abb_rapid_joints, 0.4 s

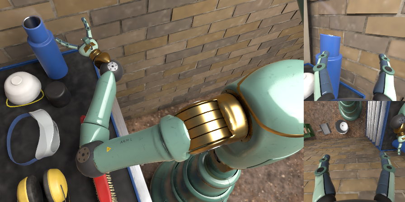R joints 130 -2 -83 54 121 -115 -25, 354 60 1387, 0 0 -100, 0 100 0, 83, tips 0 -50 96, 0 49 97. L joints 12 61 -20 115 138 57 9, 457 368 1189, 87 43 23, 42 -90 10, 83, tips 0 50 96, 0 -49 97. Torso joints 506. Camera -103 346 1741, 42 -19 -89, -35 -94 4
T_ROB_R: MoveAbsJ [130.3,-1.7,-83.4,54.3,120.8,-114.9,-24.8], vmax, fine, tool0;
T_ROB_R: g_MoveTo 83.2;
T_ROB_R: Set_thumb [0.0,-49.5,96.4];
T_ROB_R: Set_index [0.0,49.0,96.9];
T_ROB_L: MoveAbsJ [12.1,61.1,-19.6,115.0,138.2,57.4,8.6], vmax, fine, tool0;
T_ROB_L: g_MoveTo 83.2;
T_ROB_L: Set_thumb [0.0,49.6,96.4];
T_ROB_L: Set_index [0.0,-49.3,96.7];
Set_torso [505.8];

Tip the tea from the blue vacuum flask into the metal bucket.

T_ROB_L: MoveAbsJ [11.4,51.1,-23.4,116.7,138.4,78.8,-5.0], vmax, fine, tool0;
